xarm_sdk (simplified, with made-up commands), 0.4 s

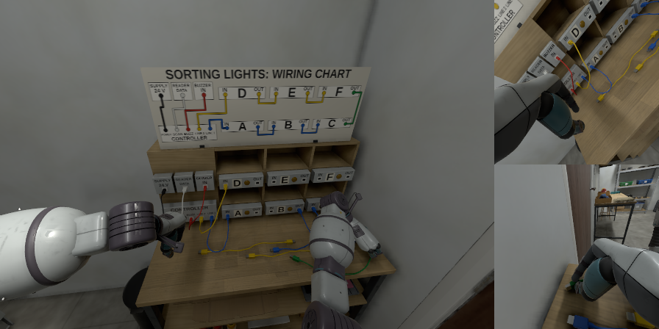R 639 -521 26, 6 -59 -80, -100 -9 0, 0, tips 11 48 150, 26 64 153, 9 56 79. L 542 237 183, 3 18 -98, -99 14 0, 11, tips 22 -36 153, 24 -80 155, 9 -55 93. Base. Head 0 29. Camera 156 0 695, 88 0 -48, 0 -100 0
right.set_servo_cartesian([639.1, -520.7, 26.5, -180.0, -36.6, -84.6])
right.set_gripper_position(0)
right.move_thumb(10.9, 48.2, 149.8)
right.move_index(26.4, 64.1, 153.1)
right.move_middle(8.9, 55.6, 78.7)
left.set_servo_cartesian([542.1, 237.2, 183.4, -179.8, 10.3, -98.0])
left.set_gripper_position(76)
left.move_thumb(21.6, -36.0, 153.4)
left.move_index(23.5, -79.6, 154.7)
left.move_middle(8.6, -54.6, 92.7)
base.move(0.0, 0.0, 0.0)
head.move(-0.1, 28.7)

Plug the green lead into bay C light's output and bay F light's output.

right.set_servo_cartesian([639.1, -519.7, 30.0, -180.0, -36.0, -84.7])
right.set_gripper_position(18)
right.move_thumb(15.3, 39.1, 150.7)
right.move_index(23.9, 77.2, 153.7)
right.move_middle(8.9, 55.1, 82.2)
left.set_servo_cartesian([542.5, 236.9, 183.9, -179.8, 10.3, -98.0])
left.move_thumb(21.6, -35.6, 153.3)
left.move_index(23.4, -79.5, 154.7)
left.move_middle(8.6, -54.6, 92.9)
base.move(0.0, -0.1, 0.0)
